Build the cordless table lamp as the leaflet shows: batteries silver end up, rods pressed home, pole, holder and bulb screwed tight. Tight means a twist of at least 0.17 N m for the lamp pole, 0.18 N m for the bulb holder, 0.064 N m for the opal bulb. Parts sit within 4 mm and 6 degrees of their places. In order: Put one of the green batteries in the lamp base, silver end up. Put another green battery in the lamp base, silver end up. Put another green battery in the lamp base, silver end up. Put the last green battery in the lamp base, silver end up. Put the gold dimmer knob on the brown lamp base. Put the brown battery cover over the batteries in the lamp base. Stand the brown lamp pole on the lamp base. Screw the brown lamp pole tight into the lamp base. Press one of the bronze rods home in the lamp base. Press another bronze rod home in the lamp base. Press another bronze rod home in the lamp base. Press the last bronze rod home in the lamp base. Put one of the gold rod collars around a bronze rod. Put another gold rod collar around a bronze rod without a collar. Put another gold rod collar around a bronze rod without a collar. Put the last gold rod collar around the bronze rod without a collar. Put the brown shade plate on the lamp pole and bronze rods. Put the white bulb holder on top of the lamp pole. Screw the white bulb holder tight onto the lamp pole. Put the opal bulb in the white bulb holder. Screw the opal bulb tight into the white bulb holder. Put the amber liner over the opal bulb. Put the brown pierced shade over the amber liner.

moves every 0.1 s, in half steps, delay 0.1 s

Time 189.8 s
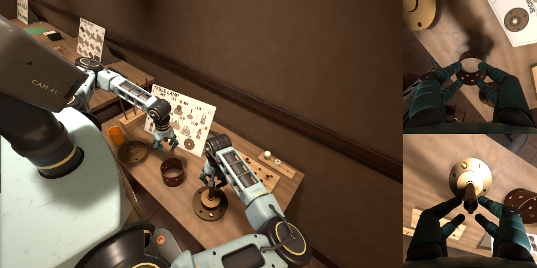C547 R516669345500600500401500515027t518479631i519521631m481518630r481482630e542609272 L462669385501600499595500531027t519522631i519479631m481479631r481521631e396591412

R477498492500358500500
R479498486500358500500m500502500
R484498483500362500500
R488500482500380500500
R491500485500406500500
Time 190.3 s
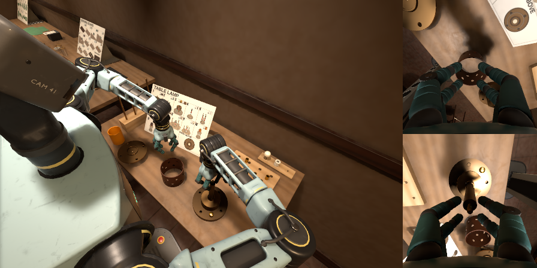C547 R511669343500600500437500422028t519478631i519522631m481522631r481479631e543604274 L462669385501600499595500531027t519522631i519479631m481479631r481521631e396591412

R494500490500442500500
R498500493500472500500
hold
hold
R499498498
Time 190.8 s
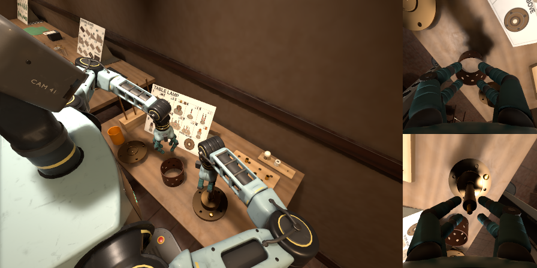C547 R510669341500600500467500406028t519478631i519522631m481522631r481479631e544602273 L462669385501600499595500531027t519522631i519479631m481479631r481521631e396591412

hold
Rt500511500i500489500m500489500r500510500
R500498498500502500500t500505498i500492497m500493498r500507498
R500498500500512500500t500504500i500496500m500497500r500503500
R501498502500528500500t500500499i500500499m500496501r500503501
R501498502500540500500m500498501
R503500503500546500500t500499500m500496501r500504501
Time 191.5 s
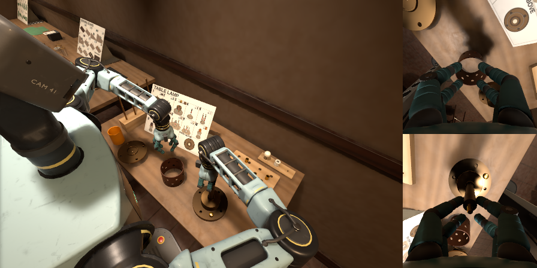C547 R511669342500600500461500408020t519483631i519518631m481516631r481485631e544603273 L462669385501600499595500531027t519522631i519479631m481479631r481521631e396591412

R503500503500548500500t500507498i500490497m500492496r500508496
R505500503502548500500t500515494i500478491m500481490r500518490
R505500503502548500500t500521490i500469484m500473483r500526483
R505498503500546500500m500479487r500521487
R505498503500548500500
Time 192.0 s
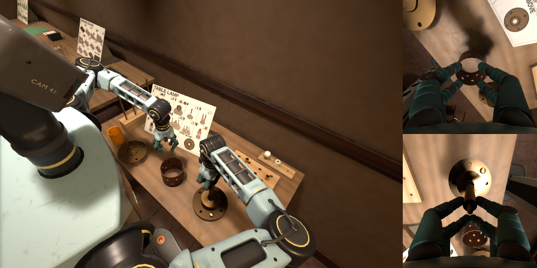C547 R512669343499600500429500430016t518485630i519516630m481505627r481495627e543605274 L462669385501600499595500531027t519522631i519479631m481479631r481521631e396591412

R505498503500548500500
R497498497500492500500
hold
hold
hold
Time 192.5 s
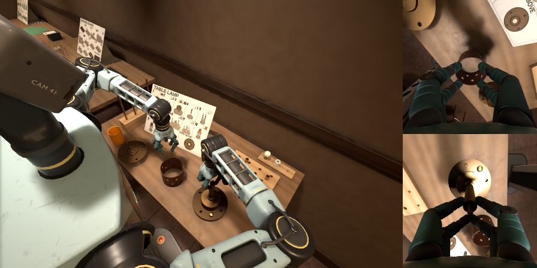C547 R512669344499600499423499437015t518485630i519516630m481505627r481495627e543605274 L463669385501600499595500531027t519522631i519479631m481479631r481521631e396591412

R498498500
R498498500502502500500
R500498500502514500500
R502498500500528500500
R503498503500536500500
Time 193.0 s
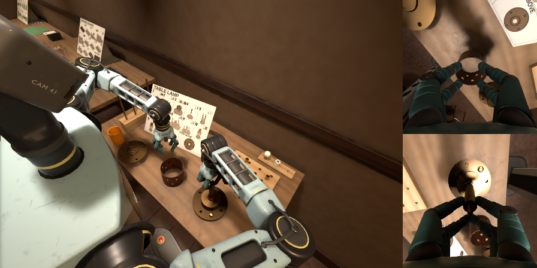C547 R512669344499600500423499436015t519485630i519516630m481505627r481495627e543605273 L463669385501600499595500531027t519522631i519479631m481479631r481521631e396591412

R503498503500536500500
R502498500500526498500
hold
R500498500
Rt501519492i499469483
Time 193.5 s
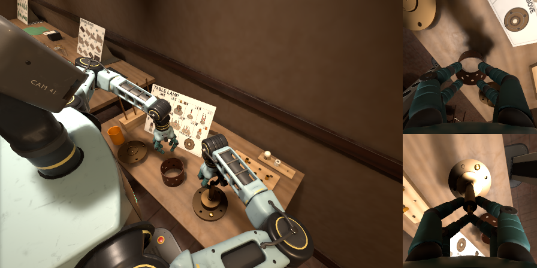C547 R513669344499600500411499454015t518485630i519516630m481505627r481495627e543606274 L462669385501600499595500531027t519522631i519479631m481479631r481521631e396591412

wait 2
R500498500502510500500
R502498500502522500500
R504500501502526500500
R502500500500518500500
Ri499469483
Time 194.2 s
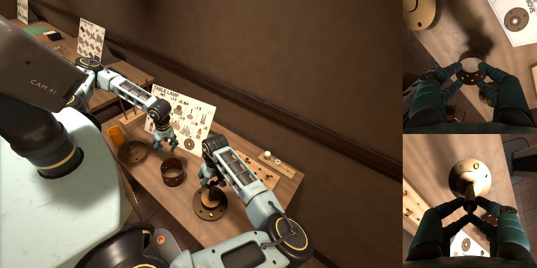C547 R513669345499600500407499464015t517485630i519516630m481505627r481495627e543606273 L462669385501600499595500531027t519522631i519479631m481479631r481521631e396591412

Ri499469483
Ri499469483
Ri498469483
Rt501513495i499477489m500486492r500514492 L496498501500502500500t500499500i500501500m500501500r500499500
Rt500504499i500493498m500496498r500504498 L481492516502508500500t500494498i500509497m500509497r500491497
Rt500499500i500501500m500501500r500499500 L462484534504516499500t500498500i500501500m500501500r500499500
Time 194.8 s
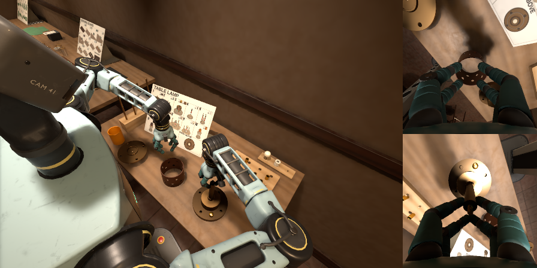C547 R514669345499600500406499465016t517485630i519517631m481506627r481494627e543606273 L462668386501600499595500530023t519520631i519481631m481481631r481519630e394590412

Rt500497500i500503500m500503500r500497500 L436474556508526500500t500493498i500512496m500512496r500489496
R499494498t500495500i500504500m500504500r500496500 L415466573510534501500t500502501i500498501m500498501r500502501
R499476498 L402464582512540503500t500495499i500508498m500508498r500492498
R500450498t500499500m500506501r500494501 L398464585512542503500t500502501i500495502m500495502r500504502
R502424499t501499500m500509502r500492502 L399462588512542501500r500504502
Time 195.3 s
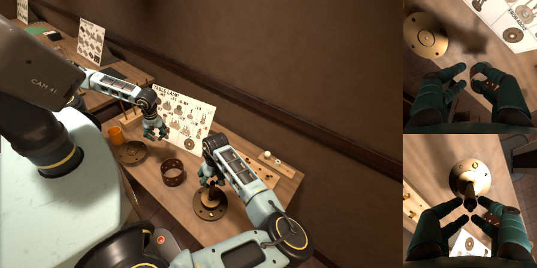C547 R513665345499600500406499466026t517480630i519521631m481511628r481489628e543605273 L445662403502600505600498506012t519515630i519487629m481487629r481513629e372588402

R508410494t501499501m500509503r500491503 L399460590512542501500i500495502e408494415
R526416480m500507502r500492502 L401460590512542501500e422498416
R548436459m500505501 L399462588514544502500e438502420
R574472436t500499500m500503501r500497501 L399464588512544501500e445500424
R590504422m500502501r500498501 L399464590513542499500e456500431
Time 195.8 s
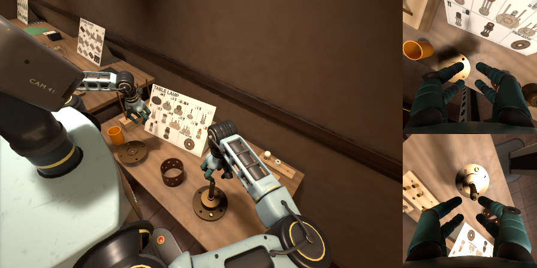C547 R519651341500600501406500466027t518479631i519522631m481520630r481480630e546599270 L426655422504599512597498477020t519518631i519482631m481482631r481518631e357587387

R600524416 L401462590511542497500e469500445
R602532415m500501500 L401460590511542497500e477502455
R604532415 L399458590511542497500e482506464
R604532415 L399458590512542495500e491508479
R604532415 L399458590512544495500e498510493
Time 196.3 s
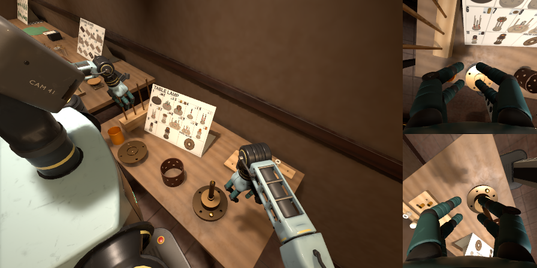C547 R540656323499600501406499466028t518478631i519522631m481522631r481478631e549598248 L406646442512598516585498448020t519518631i519482631m481482631r481518631e349587375

R604534415 L401458588512544495500
R604534415 L406462583512542495500
R604534415 L417472574511538497500
R602532417500500498500 L441496553509528498500
R595528421 L463518532
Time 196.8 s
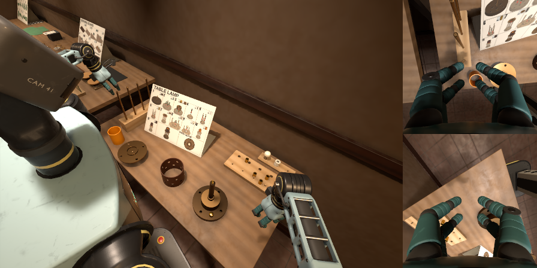C547 R564664304499600500406499465028t518478631i519522631m481522631r481478631e546597230 L386639462523596518564499423020t519518631i519482631m481482631r481518631e350588377

R577522433 L483524516504506501500
R559516449 L492514506
R537510470
R519504482
L499500498
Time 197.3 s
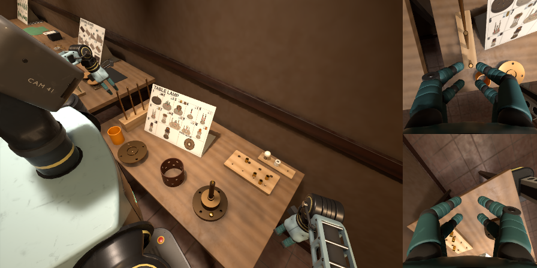C547 R576667294499600501406499465028t518478631i519522631m481522631r481478631e544597225 L384642465523595519562500422020t519518631i519482631m481482631r481518631e351589378

Le500506500
hold
hold
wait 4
L501498496
hold
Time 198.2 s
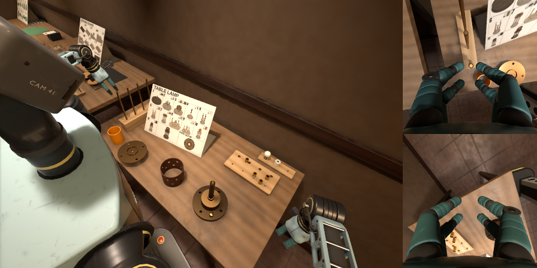C547 R576667293500600501406500466028t518478631i519522631m481522631r481478631e544598225 L384642465523595519562500422020t519518631i519482631m481482631r481518631e351589378

hold
hold
L498512493
L498526491
L498542491
L498552493
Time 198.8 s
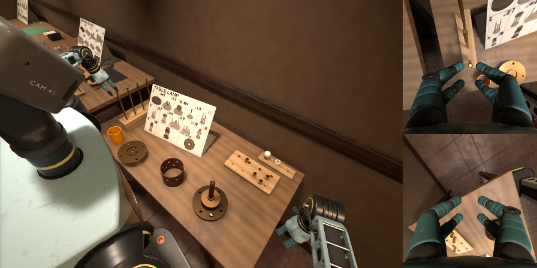C547 R576667293500600501406500466028t518478631i519522631m481522631r481478631e544598225 L384645464523595519562500422020t519518631i519482631m481482631r481518631e351590378

L499552496
L499544498e503510505
L500528498e503510505
L499514498
hold
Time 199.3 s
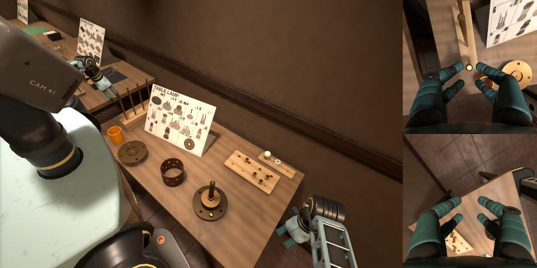C547 R576667293500600501406500466028t518478631i519522631m481522631r481478631e544597225 L384655464523596519562500422020t519518631i519482631m481482631r481518631e351591378

L499500498
hold
hold
L500498500t500499500i500504499m500503499r500497499
L502498500t500495499i500510497m500509498r500490497
Lt500498500i500504499m500503499r500496499
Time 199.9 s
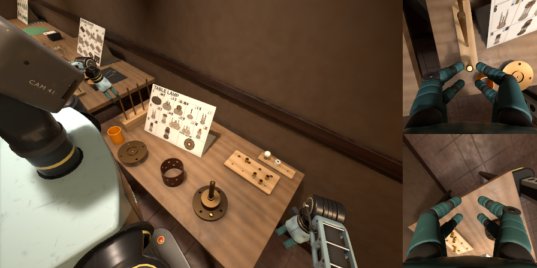C547 R576667293500600501406500466028t518478631i519522631m481522631r481478631e544597225 L383655464523595519562500422017t519517631i519484631m481483630r481516631e351591378

Lt500494498i500509497m500509497r500491497
Lt500501501i500496502m500497502r500504502
L499498498i500496502
Li500494502m500495502
Li500497500
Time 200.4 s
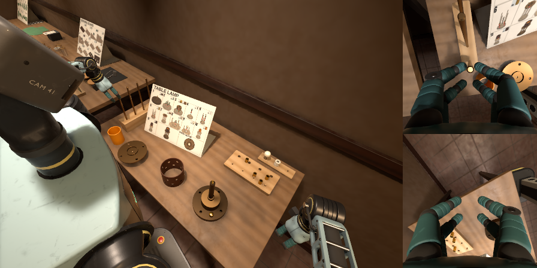C547 R576667293500600501406500466028t518478631i519522631m481522631r481478631e544597225 L384655464523595519562500422013t519515631i519486631m481486631r481514631e351591379

Li500499500r500501500
Lt500499500i500502500m500501500r500498500
Lt500495500i500505500m500505500r500494500
Li500505500
Lt500495500i500505500m500505500r500494500
